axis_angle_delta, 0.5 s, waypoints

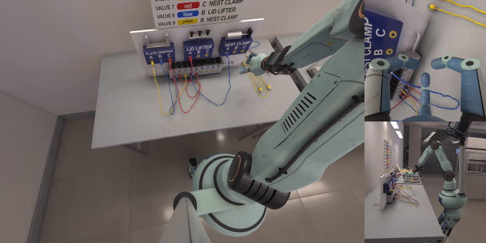R 492 -231 154, 67 -1 -74, -74 9 -67, 24, tips 0 -21 133, 17 10 133, -17 10 133. Base. Head -9 68. Camera 28 201 661, 37 -6 -93, -16 -99 0

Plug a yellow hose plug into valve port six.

position: 10.6 -10.8 -7.8; rotation: -0.34 0.65 0.68 6.5; gripper: 2.4; thumb: 0.0 0.1 0.0; index: 0.0 0.0 0.0; middle: -0.1 0.0 -0.1
